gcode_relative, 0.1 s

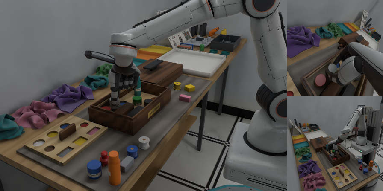R 642 122 75, 15 6 -99, 35 -94 0, 19, tips 21 38 176, 22 94 178, 10 64 89, -15 61 79, -31 60 72. Camera 150 904 536, 38 -81 -44, -90 -43 1

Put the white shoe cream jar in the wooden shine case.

G91 G1 X0.0 Y0.2 Z-2.1 A0.0 B0.0 C0.0 S4.1
